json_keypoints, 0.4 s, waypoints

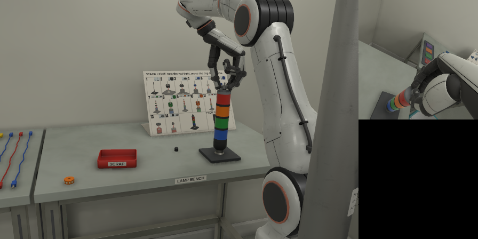R 586 -294 275, 0 1 -100, -47 -88 0, 19, tips 21 46 177, 34 86 178, 9 86 178, -14 57 94, -31 55 84. Camera -215 487 461, 77 -57 -28, -58 -81 4
{"arm": {"points": [586.2, -294.9, 394.8, 594.9, -276.9, 274.8, 576.4, -311.3, 274.7], "thumb": [21.4, 45.7, 176.7], "index": [33.6, 86.4, 178.5], "middle": [8.7, 85.8, 178.1], "ring": [-13.7, 57.0, 94.0], "little": [-30.5, 54.9, 84.5]}}

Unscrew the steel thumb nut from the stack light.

{"arm": {"points": [584.4, -294.0, 394.9, 583.0, -283.3, 274.9, 585.9, -304.7, 274.9], "thumb": [22.6, 57.9, 172.6], "index": [32.4, 78.4, 175.3], "middle": [8.7, 80.6, 174.9], "ring": [-13.7, 57.0, 87.6], "little": [-29.1, 56.6, 79.1]}}
